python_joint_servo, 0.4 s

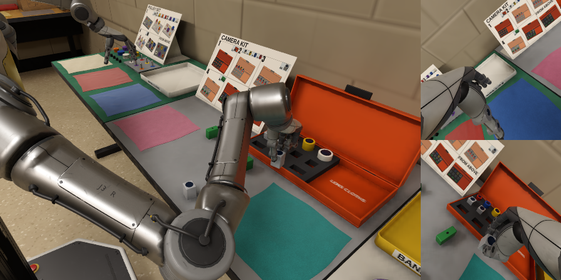R joints 37 57 -29 111 52 -74 30, 676 -313 105, 0 1 -100, 96 28 0, 24, tips 15 30 134, 25 70 136, 7 71 135, -11 46 61. L joints 77 113 -89 112 -88 38 -161, 494 484 179, 0 0 -100, -100 0 0, 104, tips 9 10 133, 25 -112 135, 6 -113 135, -11 -113 131. Torso joints 622. Base. Camera 174 -764 585, 44 71 -56, 85 -53 0
right.servo_j([0.654, 0.986, -0.513, 1.930, 0.916, -1.293, 0.525])
right.gripper.move(0.024)
right.move_thumb(0.015, 0.030, 0.134)
right.move_index(0.025, 0.070, 0.136)
right.move_middle(0.007, 0.071, 0.135)
right.move_ring(-0.011, 0.046, 0.061)
left.servo_j([1.341, 1.980, -1.552, 1.962, -1.541, 0.667, -2.802])
left.gripper.move(0.104)
left.move_thumb(0.009, 0.010, 0.133)
left.move_index(0.025, -0.112, 0.135)
left.move_middle(0.006, -0.113, 0.135)
left.move_ring(-0.011, -0.113, 0.131)
torso.move(0.622)
base.move(0.000, 0.000, 0.000)

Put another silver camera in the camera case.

right.servo_j([0.816, 0.866, -0.578, 1.605, 0.845, -1.263, 0.506])
right.gripper.move(0.009)
right.move_thumb(0.016, 0.043, 0.131)
right.move_index(0.024, 0.061, 0.134)
right.move_middle(0.007, 0.065, 0.133)
right.move_ring(-0.011, 0.047, 0.060)
left.servo_j([1.341, 1.981, -1.553, 1.963, -1.540, 0.665, -2.804])
